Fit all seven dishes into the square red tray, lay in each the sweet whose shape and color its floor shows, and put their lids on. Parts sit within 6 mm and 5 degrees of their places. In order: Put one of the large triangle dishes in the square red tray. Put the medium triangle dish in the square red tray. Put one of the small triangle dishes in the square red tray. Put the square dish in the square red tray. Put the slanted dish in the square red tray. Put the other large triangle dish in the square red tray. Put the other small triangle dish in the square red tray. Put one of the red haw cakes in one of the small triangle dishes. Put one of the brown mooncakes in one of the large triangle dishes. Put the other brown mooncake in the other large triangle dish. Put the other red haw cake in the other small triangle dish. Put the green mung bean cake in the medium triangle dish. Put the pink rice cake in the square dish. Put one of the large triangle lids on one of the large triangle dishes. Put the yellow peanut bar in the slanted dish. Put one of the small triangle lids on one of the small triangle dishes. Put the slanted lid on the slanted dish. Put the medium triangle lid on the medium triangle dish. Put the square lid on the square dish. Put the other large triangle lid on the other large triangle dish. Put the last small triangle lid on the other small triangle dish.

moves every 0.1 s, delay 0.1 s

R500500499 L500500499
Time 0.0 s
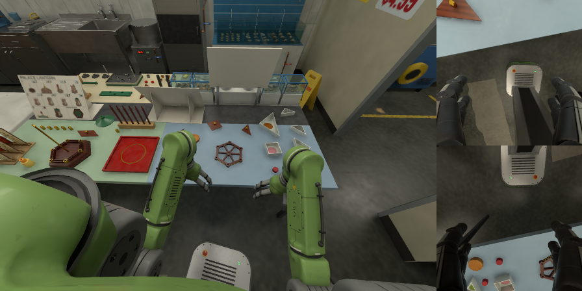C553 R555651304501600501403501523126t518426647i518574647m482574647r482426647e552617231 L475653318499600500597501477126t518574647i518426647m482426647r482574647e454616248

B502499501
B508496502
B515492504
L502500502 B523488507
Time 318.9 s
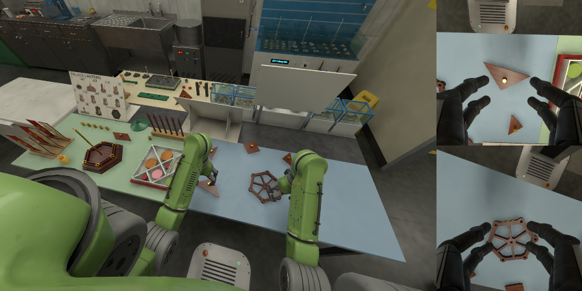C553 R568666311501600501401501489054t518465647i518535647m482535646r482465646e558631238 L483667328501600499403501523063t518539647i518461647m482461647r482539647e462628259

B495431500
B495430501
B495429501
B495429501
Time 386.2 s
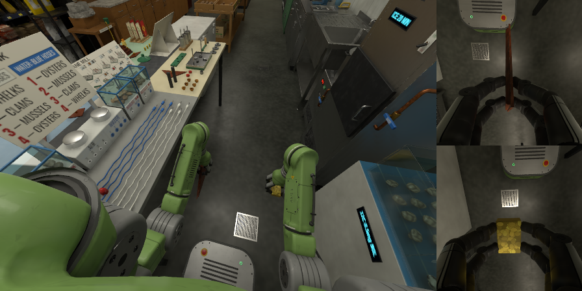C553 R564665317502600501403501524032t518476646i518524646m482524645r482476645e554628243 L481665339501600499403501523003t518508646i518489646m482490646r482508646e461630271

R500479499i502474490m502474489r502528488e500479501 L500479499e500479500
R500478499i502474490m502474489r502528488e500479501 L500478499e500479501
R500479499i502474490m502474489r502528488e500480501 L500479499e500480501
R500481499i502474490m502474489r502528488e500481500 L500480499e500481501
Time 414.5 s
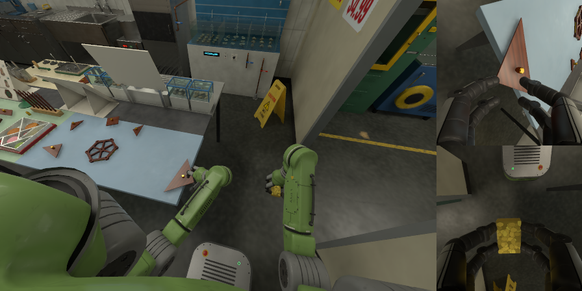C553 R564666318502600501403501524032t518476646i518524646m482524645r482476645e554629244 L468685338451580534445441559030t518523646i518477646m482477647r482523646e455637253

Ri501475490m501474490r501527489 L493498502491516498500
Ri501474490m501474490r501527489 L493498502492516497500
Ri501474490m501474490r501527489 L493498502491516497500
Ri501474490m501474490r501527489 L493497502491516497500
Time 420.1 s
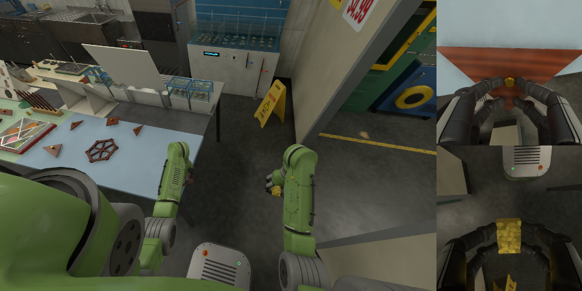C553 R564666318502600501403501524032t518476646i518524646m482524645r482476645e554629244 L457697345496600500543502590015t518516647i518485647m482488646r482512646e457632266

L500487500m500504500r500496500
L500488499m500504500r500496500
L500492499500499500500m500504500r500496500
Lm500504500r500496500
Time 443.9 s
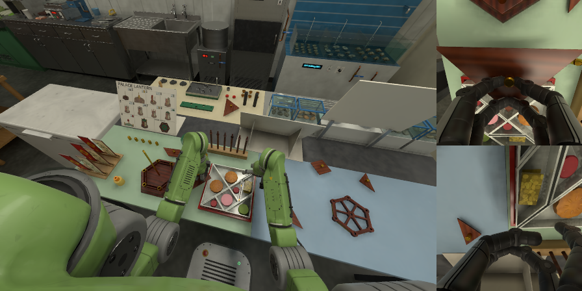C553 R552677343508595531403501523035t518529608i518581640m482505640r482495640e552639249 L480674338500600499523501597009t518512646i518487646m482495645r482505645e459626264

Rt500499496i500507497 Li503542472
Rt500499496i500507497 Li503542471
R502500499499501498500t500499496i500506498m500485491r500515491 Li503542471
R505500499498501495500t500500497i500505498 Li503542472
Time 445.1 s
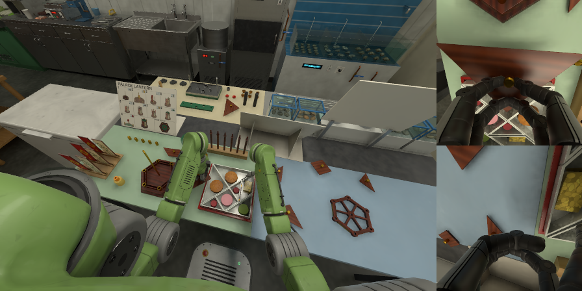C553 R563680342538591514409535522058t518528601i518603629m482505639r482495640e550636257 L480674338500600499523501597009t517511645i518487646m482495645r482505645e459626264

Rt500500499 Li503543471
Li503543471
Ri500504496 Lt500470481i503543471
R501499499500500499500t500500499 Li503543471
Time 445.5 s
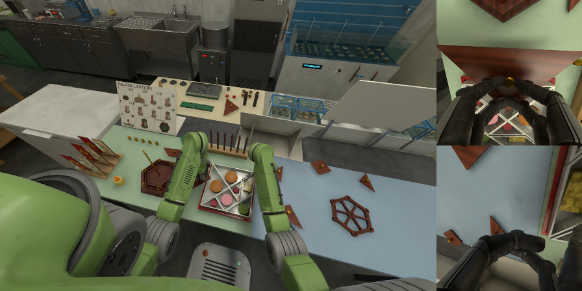C553 R564680342539591513409536522055t518528601i518600632m482505639r482495640e550636257 L480674338500600499523501597009t518511645i518487646m482495645r482505645e459626264

R501497499499500496500 Li503543471
R501493499498499492500i500504496 Li503543471
R502490500498499489500 Li503543471
R502489500497500486500 Li503543471
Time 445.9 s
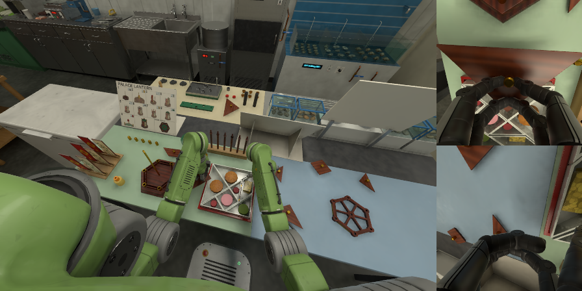C553 R564678342546588512412543521058t518528600i518602630m482505639r482495640e548635258 L480674338500600499523501597009t518511645i518487646m482495645r482505645e459626264

R501491500497500485500 Li503543471
R500494500497500487500 Li502543471
R500497499498500491500 Li502543471
R500498499499500495500 Li502543471
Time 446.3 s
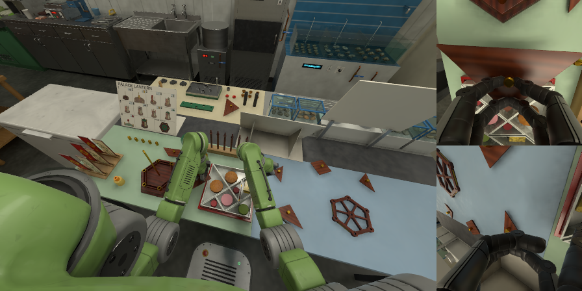C553 R565675342562578508422560519058t518528600i518602630m482505639r482495640e545633261 L480674338500600499523501597009t518511645i518487646m482495645r482505645e459626264

Li502543471
Li502543471
Li502543471
Li502543471
R501500499 Li502543471
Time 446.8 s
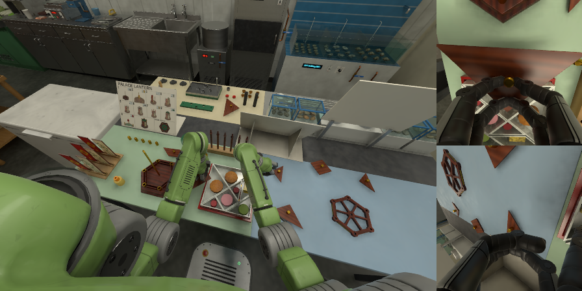C553 R565675342564576508424562518058t518528600i518602630m482505639r482495640e545633262 L480674338500600499523501597009t518511645i518487646m482495645r482505645e459626264

R501502499 Li502543471
R500504499 Li502543471
R500507500 Li502543471
R500509500 Li502543471
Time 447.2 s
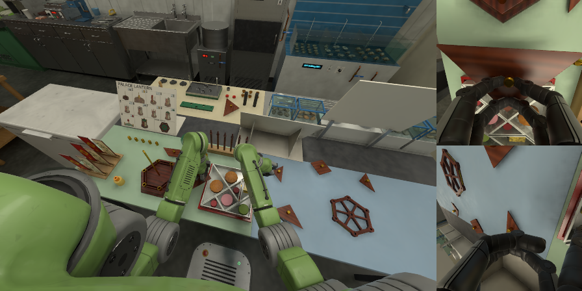C553 R566677343564576508424562518058t518528600i518602630m482505639r482495640e545634262 L480674338500600499523501597009t518511645i518487646m482495645r482505645e459626264

R500510499 Li502543471
R499510499500501500500 Li502543471
R499509499 Li502543471
R499506498 Li502543471
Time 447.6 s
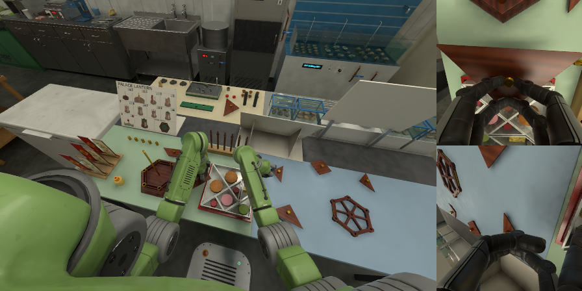C553 R565682343565576507424563519058t518528600i518602630m482505639r482495640e545635262 L480674338500600499523501597009t518511645i518487646m482495645r482505645e459626264

R499502497 Li502543471
R499500496 Li502543471
R499499496 Li502543471
R499500496 Li502543471
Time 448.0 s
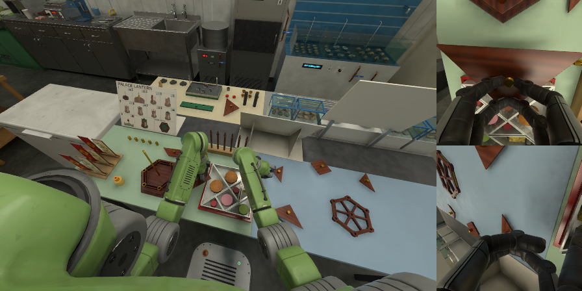C553 R565682342564576507424562519058t518528600i518602630m482505639r482495640e545635261 L480674338500600499523501597009t518511645i518487646m482495645r482505645e459626264

R498500497 Li502543471
Li502543471
R499499498 Li502543471
Li502543471
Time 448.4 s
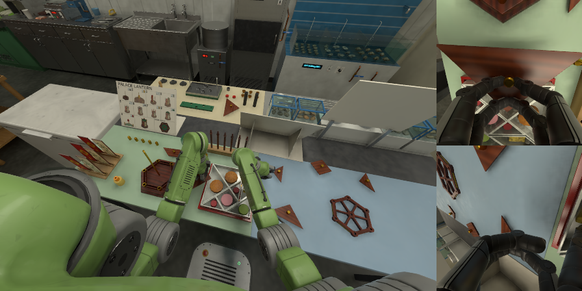C553 R564682341564576507424562519058t518528600i518602630m482505639r482495640e545635261 L480674338500600499523501597009t518511645i518487646m482495645r482505645e459626264

Li502543471
Li502543471
Li502543471
Li502543471
Li502543471
Li501543471
R499499498 Li501543471
R499499498499499500500 Li501543471
R499499498 Li501543471
R498499498 Li501543471
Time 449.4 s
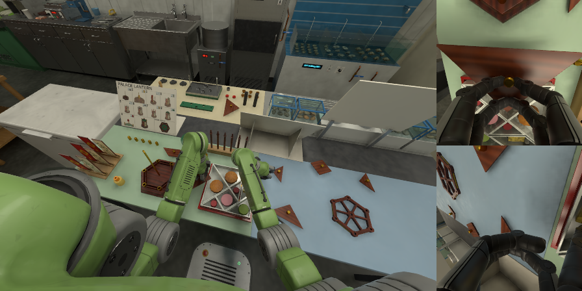C553 R564682341564576507424563518058t518528600i518602629m482505639r482495640e545635261 L480674338500600499523501597009t518511645i518487646m482495645r482505645e459626264

Li501543471
R499499498 Li501543471
Li501543471
Li501543471
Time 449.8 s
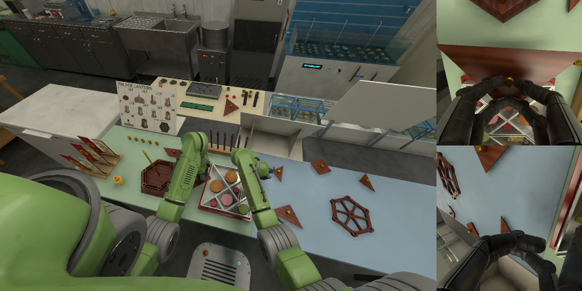C553 R563682340564576507424563518058t518528600i518602629m482505639r482495640e545635260 L480674338500600499523501597009t518511645i518487646m482495645r482505645e459626264

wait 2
R502496500501500500500
R503490502
R503477501
R502468500
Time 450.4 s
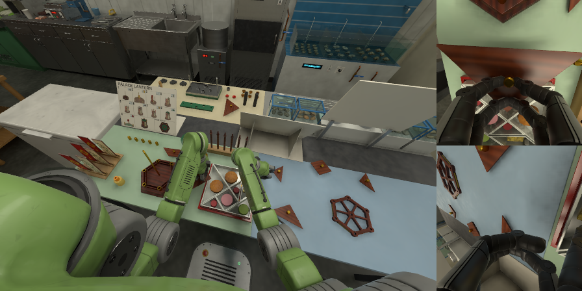C553 R564679341564576507424563518058t518528600i518603629m482505639r482495640e545634261 L480674338500600499523501597009t518511645i518487646m482495645r482505645e459626264

R501476498
hold
R500499499
hold
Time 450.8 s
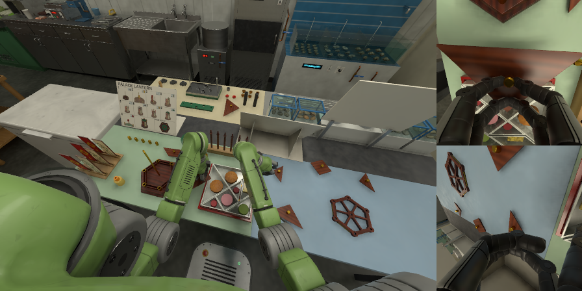C553 R564672341564576508424562518058t518528600i518603629m482505639r482495640e545632261 L480674338500600499523501597009t518511645i518487646m482495645r482505645e459626264

R501499499500500501500t500491518i500471517m500510505r500490505
R503500500500501502500t500452546i500420518m500518507r500482507 L503500498
R505500502500501503500t500455542 L506501497
R507501505500501506500t500464525i500448501 L510502497500499501500
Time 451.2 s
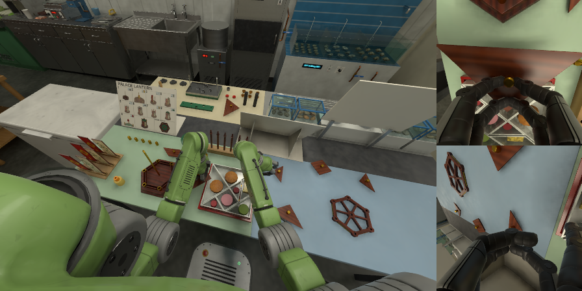C553 R565672341563577507423561519034t518506633i518556650m482516645r482484645e545632262 L481675338500600499523501597009t518511645i518487646m482495645r482505645e459626264

R510501507500501509500t500484506 L514503496
R514501509500502511500t500493502 L518505495500499501500
R515501510500502513500t500496500 L520506494500499501500
R516502511500502513500t500497500 L520507494500499502500
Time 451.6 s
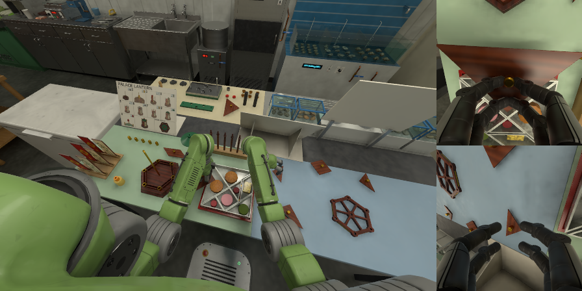C553 R569672345552585505416550520029t518479647i518524647m482523646r482477646e549631266 L487676336499600499522501598009t518511645i518487646m482495645r482505645e461628265

R516502510500502513500 L520507494
R516502510500502513500 L519506495500499501500
R515501510500502513500 L517506495499499501500
R515501510500503513500 L513505496
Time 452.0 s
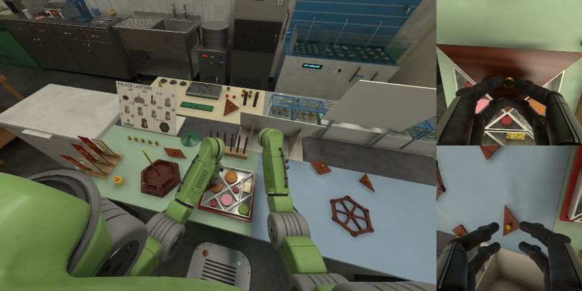C553 R575674350535593503409534523030t518477647i518523647m482523646r482477646e554629272 L495680334496600498520502598009t518511645i518487646m482495645r482505645e463629266

R514501510500503514500 L509504497
R513501509500502514500 L507502497
R512502507500502513500 L506502497
R511503506500502513500 L505503497
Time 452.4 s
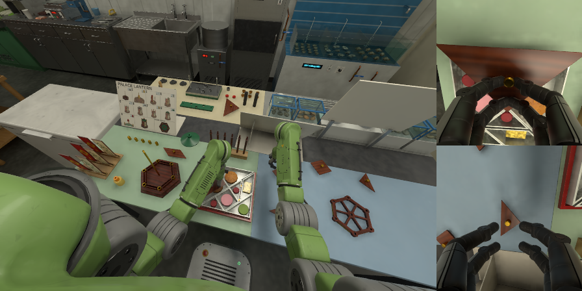C553 R580675354516599501405516526030t518477647i518523647m482523646r482477646e561626278 L499682333496600498520503598009t518511645i518487646m482495645r482505645e464630267

R511505507501502512500 L504504498
R511512508501502508500 L504504498
R511518508500501504500 L504504498
R508522505 L503503498
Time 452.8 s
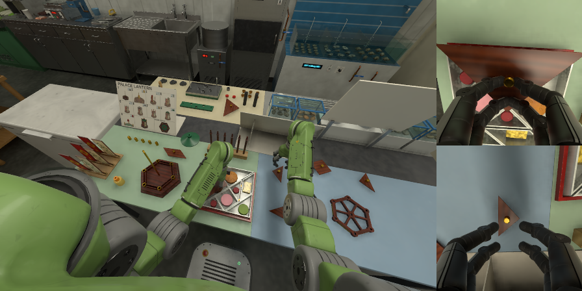C553 R585679358502600501404502529030t518477647i518523647m482523646r482477646e566624282 L501684333496600498520503598009t518511645i518487646m482495645r482505645e464630267

R503522501 L502503498
R499518499 L501502498
R498511499 L501501498
R498505499
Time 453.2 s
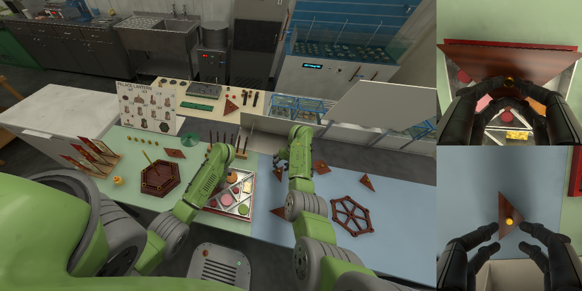C553 R586687359501600500404501528030t518477647i518523647m482523646r482477646e567625283 L502685332496600498520503598009t518511645i518487646m482495645r482505645e464631267

hold
hold
R500499499 L499500500
L499501500
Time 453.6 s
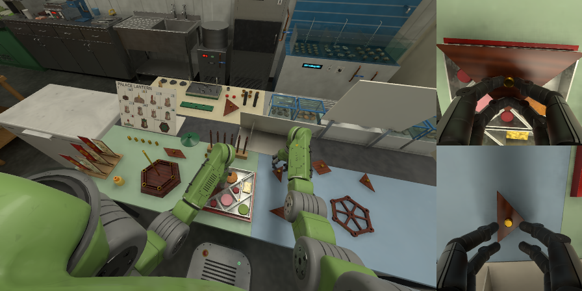C553 R586688359502600501404501528030t518477647i518523647m482523646r482477646e566625283 L502685332496600498520503598009t518511645i518487646m482495645r482505645e464631267

L499502499501499501500
L499503499
L499503499
L499503499
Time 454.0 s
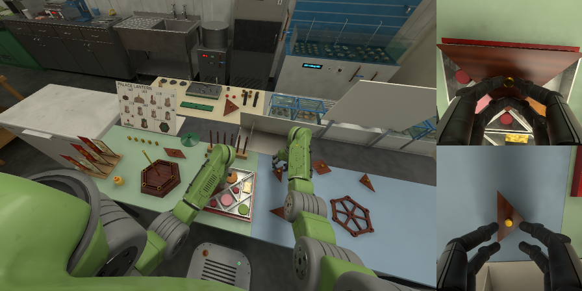C553 R586688359502600501404501528030t518477647i518523647m482523646r482477646e566625283 L502687333495600498519503598009t518511645i518487646m482495645r482505645e464632267

L499503499
L499502499
L499502499
L499502499
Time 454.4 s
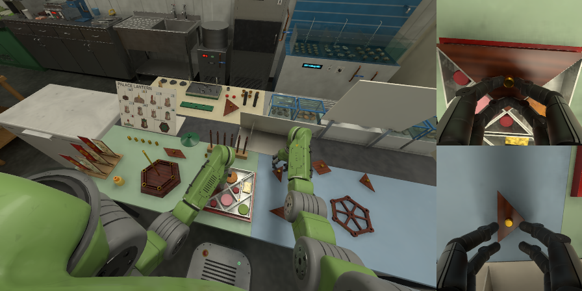C553 R586688359502600501404501528030t518477647i518523647m482523646r482477646e566625283 L502688332495600498519503598009t518511645i518487646m482495645r482505645e464632267

hold
L500501499
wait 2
R500502499 Lt501484492i500525488m500522487r500478487
R500504500 Lt500499500i500501500m500501500r500499500
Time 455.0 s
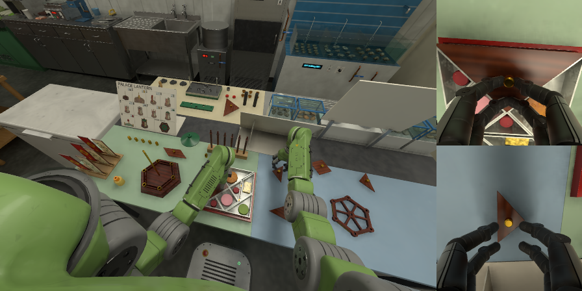C553 R586688359502600501404501528030t518477647i518523647m482523646r482477646e567625283 L502688333495600499519502598008t518511645i518487646m482495645r482504645e464632267

R499507501 L499502499t500501500i500499500m500499500r500501500
R499509501 L499502499t500501500i500499500m500499500r500501500
R499510500 Lt500502500i500499500m500499500r500502500
R500507500 Lt500502500i500499500m500498500r500502500
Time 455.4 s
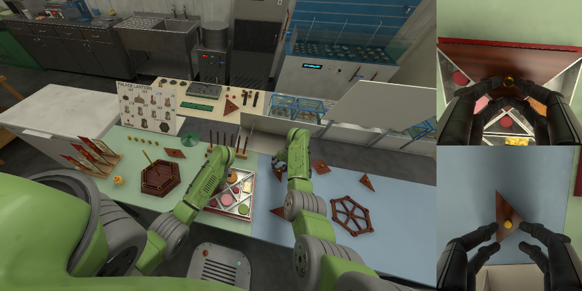C553 R586692360502600501404501528030t518477647i518523647m482523646r482477646e567625284 L502688333495600499519502598014t518514646i518484647m482493645r482506645e464632267

R499506499 Lt500510500i500492500m500485501r500515501
R500505499 Li500489500m500481501r500519501
R500504499 Lt500506500i500488500m500479501r500521501
R500502499 Li500491500m500482501r500518501
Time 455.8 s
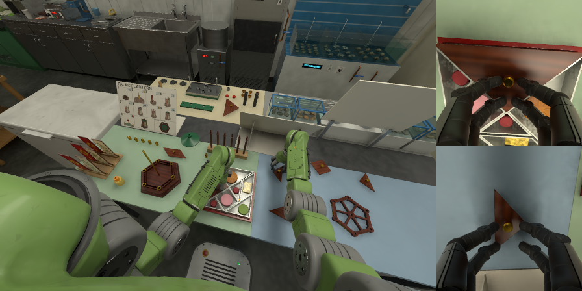C553 R586695360502600501404501528030t518477647i518523647m482523646r482477646e567626284 L502688333495600499519502598029t518523646i518477646m482483645r482517645e464632267

Li500498500m500487501r500514502
Li500503500
R499499500 L499502499i500505500m500495501
Lm500498501r500506502
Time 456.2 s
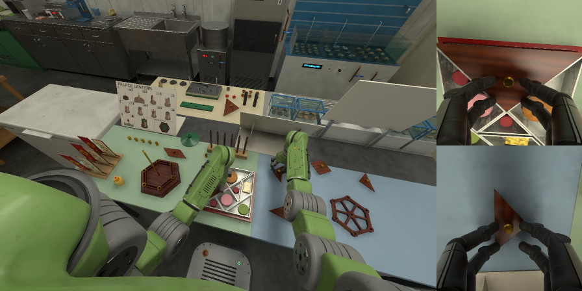C553 R586695360502600501404501528030t518477647i518523647m482523646r482477646e567626284 L502688333495600499519502598034t518523646i518473646m482470646r482527645e464632267

Lm500500501r500505502
Lm500502502r500504503
Lm500504502r500502503
Lm500505501
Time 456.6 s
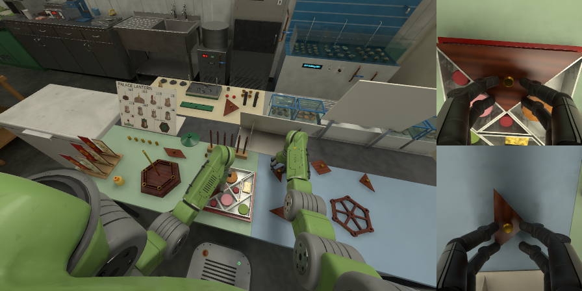C553 R586695360502600501404501528030t518477647i518523647m482523646r482477646e567626284 L502688333496600499519502598030t518523646i518476646m482470647r482527646e464632267

Rt500503500i500497500m500498500r500502500 L499502499m500506501r500501502
Rt500505500i500494500m500495500r500505500 L499498499m500507500r500500501
L498492500m500507499r500500501
Rt500505500i500494500m500495500r500505500 L495482504m500504499r500499500
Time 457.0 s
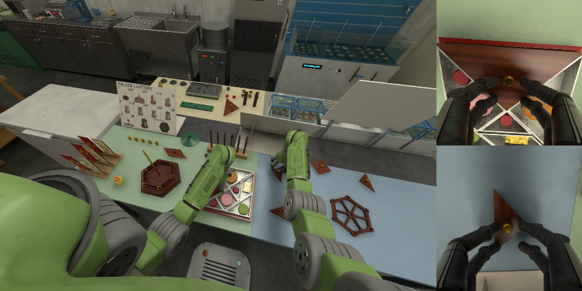C553 R586695360502600501404501528023t518481647i518520647m482520646r482480647e567626284 L502687333495600499519502598030t518523646i518477646m482475648r482528648e464632267

Rt500505500i500494500m500495500r500505500 L490475510500500500500m500501499r500496499
Rt500505500i500494500m500495500r500505500 L481480520500501499500
Rt500505500i500494500m500495500r500505500 L473488528r500497499
Rt501500500i500499499m500495500r500505500 L468492533500501499500r500498499
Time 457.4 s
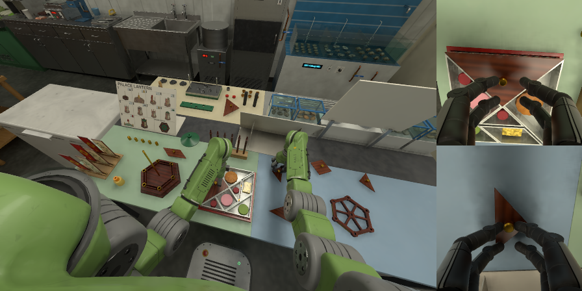C553 R586695360502600501404501528013t518485647i518515647m482515646r482485647e567626284 L496679339496600499520502598030t518523646i518477646m482478647r482524647e464628271

Rm500495500r500505500 L467493535500502498500
Rt500500499m500495500r500505500 L468493535
Rm500495500r500505500 L469493534501501499500
Rm500495500r500505500 L467495532501501499500
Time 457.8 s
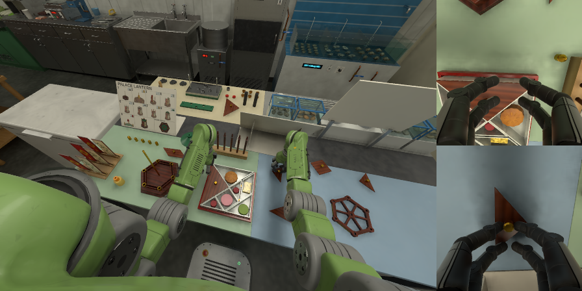C553 R586695360502600501404501528014t519485647i518515647m482509647r482491647e567626283 L483676354499600498522502597030t518523646i518477646m482477647r482523647e463625281

Ri500498499m500499499r500501499 L466499530
Rt500513495i500481492m500483491r500517491 L464502528501501500500
Rt500525487i500466480m500468478r500532478 L462504526
Rt500532480i500458470m500460468r500540468 L461506525
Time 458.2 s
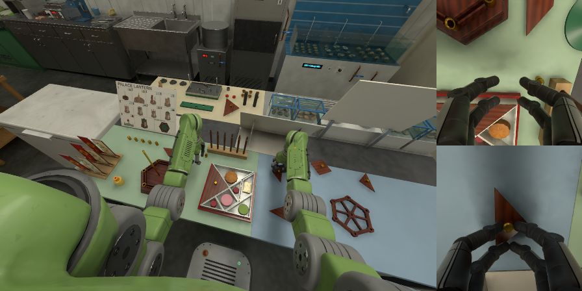C553 R586695360502600501404501528011t518486646i518513646m482506645r482494645e567626283 L469677367500600498524502597030t518523646i518477646m482477647r482523647e460623291

Rt500531481i500459471m500461469r500539469 L461507524
L461507524e487490524
Rm500462470 L461506524
Ri500458471 L462506525
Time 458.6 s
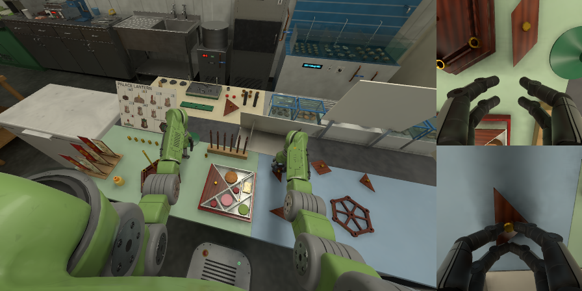C553 R586695359502600501404501528008t518488645i518512645m482504645r482495645e567626283 L452680377500600498524502597030t518523646i518477646m482477647r482523647e454620300

L464509524
L471514519
L480519513
L491518506
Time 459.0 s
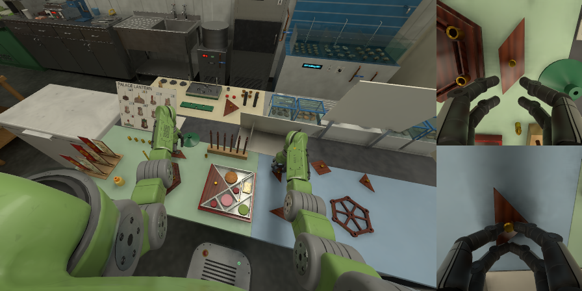C553 R586696359502600501404501528008t518488645i518512645m482505645r482495645e567626283 L439686386500600498524502597030t518523646i518477646m482477647r482523647e449617310

L498514501
L501507498
hold
hold
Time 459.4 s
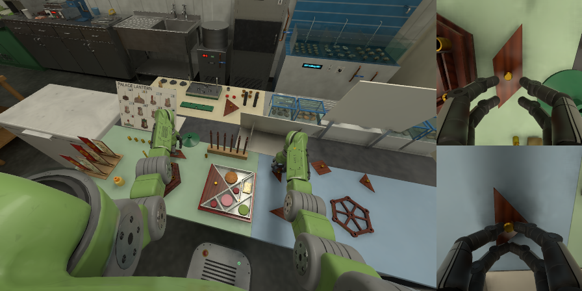C553 R586696359502600501404501528008t518488645i518512645m482505645r482495645e567626283 L437691388500600498524502597030t518523646i518477646m482477647r482523647e448618310

L501500499
hold
R500497499 L500502498
R500494498 L500505498
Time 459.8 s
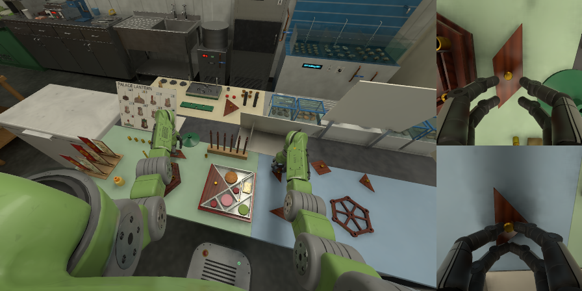C553 R586696359502600501404501528008t518488645i518512645m482505645r482495645e567626283 L437691388500600499524501597030t518523646i518477646m482477647r482523647e448618310

R500491498 L500508497
R500489498 L499509497
R500487498 L500510497
R500487498 L500508499
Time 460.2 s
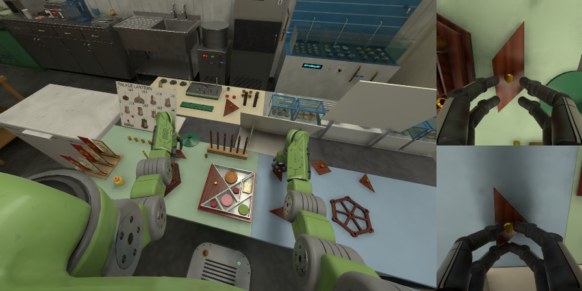C553 R586692359502600501404501528008t518488645i518512645m482505645r482495645e567626283 L437694387499600499524501597030t518523646i518477646m482477647r482523647e448619310

R501489499 L500505499
R501492500 L500502499
hold
hold
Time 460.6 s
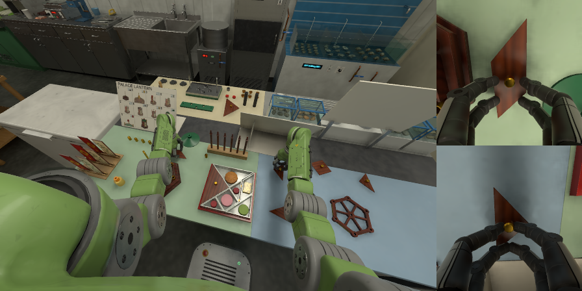C553 R586688359502600501404501528008t518488645i518512645m482505645r482495645e567625283 L437697387499600499524501597030t518523646i518477646m482477647r482523647e448619311

L500499498
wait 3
L501499498
hold
L501498498
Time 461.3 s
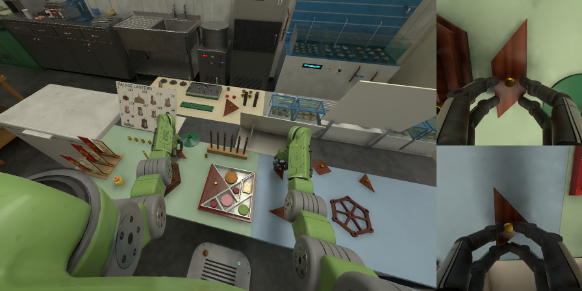C553 R586688359502600501404501528008t518488645i518512645m482505645r482495645e567625283 L437697387499600499524501597030t518523646i518477646m482477647r482523647e448620310

hold
hold
hold
R498494497500499500500 Lt501496501i500505500m500505500r500495500
R495488495500498500500
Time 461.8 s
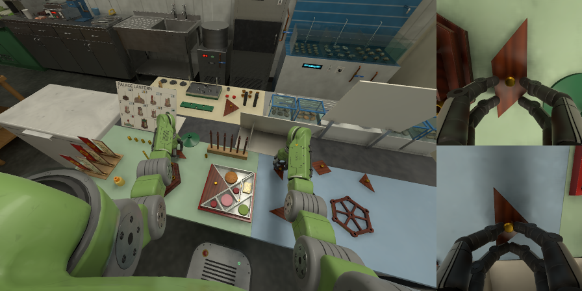C553 R586687359502600501404501528008t518488645i518512645m482505645r482495645e567625282 L437697387499600499524501597029t518522646i518477646m482478647r482522647e448620310

R490480493500496500500 Lt500496500m500505500r500495500
R483477490500495500500 Lt500495500i500505500m500505500r500495500
R473480486500495500500 Lt500494500i500505500m500505500r500495500
R463487482 Lm500505500r500495500
